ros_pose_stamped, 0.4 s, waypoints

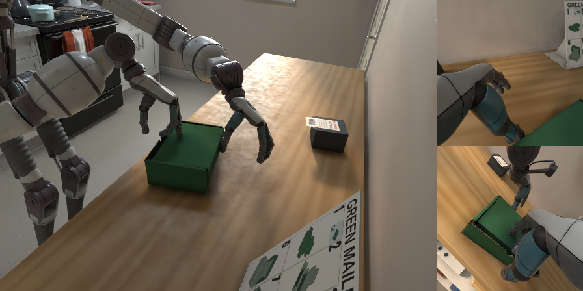R 639 -64 950, 7 -21 -98, 97 22 2, 58, tips 16 13 153, 32 115 158, 6 68 154. L 885 -3 910, 0 -50 -86, -100 1 -1, 101, tips 22 3 153, 30 -118 155, 6 -118 155. Base. Camera 1087 -781 1416, -29 80 -52, 92 38 7
right_pose: {position: {x: 0.6386, y: -0.0636, z: 0.9498}, orientation: {x: 0.620, y: 0.777, z: -0.059, w: 0.093}}
right_gripper: {position: 0.0580}
right_thumb: {thumb_x: 0.0163, thumb_y: 0.0130, thumb_z: 0.1528}
right_index: {index_x: 0.0316, index_y: 0.1147, index_z: 0.1577}
right_middle: {middle_x: 0.0056, middle_y: 0.0682, middle_z: 0.1535}
left_pose: {position: {x: 0.8852, y: -0.0031, z: 0.9096}, orientation: {x: 0.678, y: -0.687, z: 0.185, w: 0.184}}
left_gripper: {position: 0.1008}
left_thumb: {thumb_x: 0.0218, thumb_y: 0.0030, thumb_z: 0.1530}
left_index: {index_x: 0.0298, index_y: -0.1184, index_z: 0.1547}
left_middle: {middle_x: 0.0058, middle_y: -0.1179, middle_z: 0.1546}
base: {forward: 0.0000, left: 0.0000, turn_left: 0.000}

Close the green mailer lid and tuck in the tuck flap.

right_pose: {position: {x: 0.6425, y: -0.0670, z: 0.9778}, orientation: {x: 0.610, y: 0.785, z: -0.059, w: 0.089}}
right_gripper: {position: 0.0586}
right_thumb: {thumb_x: 0.0163, thumb_y: 0.0121, thumb_z: 0.1529}
right_index: {index_x: 0.0297, index_y: 0.1150, index_z: 0.1573}
right_middle: {middle_x: 0.0056, middle_y: 0.0684, middle_z: 0.1536}
left_pose: {position: {x: 0.8981, y: 0.0095, z: 0.9343}, orientation: {x: 0.682, y: -0.686, z: 0.185, w: 0.174}}
left_gripper: {position: 0.0778}
left_thumb: {thumb_x: 0.0210, thumb_y: -0.0099, thumb_z: 0.1531}
left_index: {index_x: 0.0298, index_y: -0.1059, index_z: 0.1547}
left_middle: {middle_x: 0.0058, middle_y: -0.1057, middle_z: 0.1546}
